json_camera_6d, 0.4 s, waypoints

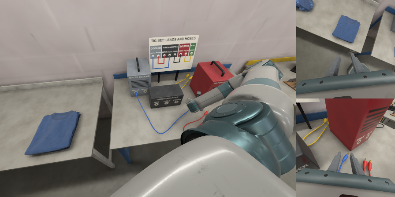R 411 32 938, 45 -7 89, 81 46 -38, 37. L -591 263 337, -9 30 95, 77 -58 26, 42. Base. Head -37 50. Camera 1648, 0 -64 -77
{"right": {"position": [0.411, 0.032, 0.938], "rotation": [0.381, -0.887, -0.260, 0.805, 0.456, -0.378], "gripper": 0.037}, "left": {"position": [-0.591, 0.263, 0.337], "rotation": [-0.630, -0.755, 0.182, 0.771, -0.583, 0.255], "gripper": 0.042}, "base": [0.000, 0.000, 0.000], "head": [-0.647, 0.873]}

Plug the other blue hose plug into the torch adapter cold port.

{"right": {"position": [0.412, 0.037, 0.948], "rotation": [0.392, -0.882, -0.260, 0.795, 0.467, -0.388], "gripper": 0.037}, "left": {"position": [-0.591, 0.264, 0.336], "rotation": [-0.631, -0.754, 0.183, 0.771, -0.583, 0.255], "gripper": 0.042}, "base": [0.000, 0.000, 0.000], "head": [-0.646, 0.873]}
